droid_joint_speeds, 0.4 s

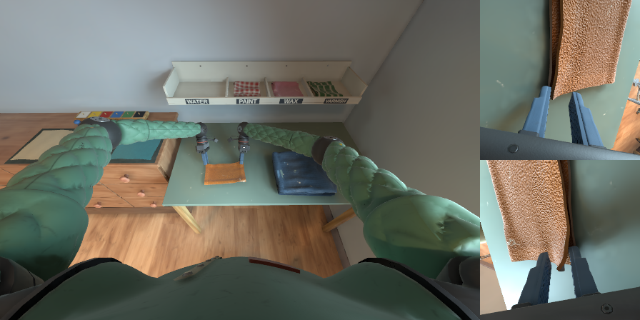R joints 60 14 -89 57 98 -92 -52, 764 -5 793, -60 10 -79, 80 10 -59, 23. L joints 71 29 -111 64 114 -83 -64, 760 222 792, -60 -11 -79, -80 8 60, 24. Torso joints 869. Base. Head 0 52. Camera 144 2 1620, 61 0 -79, 0 -100 0

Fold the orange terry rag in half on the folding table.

[0.10, 0.08, -0.06, 0.19, -0.16, 0.25, 0.07, 0.74, 0.11, 0.08, -0.03, 0.18, -0.15, 0.29, 0.07, 0.74, -0.003, 0.000, 0.000, 0.000, 0.00, 0.00]
